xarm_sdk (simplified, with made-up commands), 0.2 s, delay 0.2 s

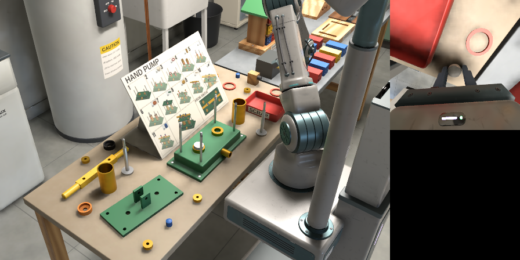R 300 -433 18, 0 0 -100, 56 -83 0, 36. Base. Camera -292 920 965, 49 -62 -61, -78 -63 0
arm.set_servo_cartesian([299.6, -432.9, 18.1, -179.8, -0.3, 34.3])
arm.set_gripper_position(276)
base.move(0.0, 0.0, 0.0)

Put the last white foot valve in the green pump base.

arm.set_servo_cartesian([299.8, -433.2, 24.3, -179.9, -0.2, 34.3])
arm.set_gripper_position(216)
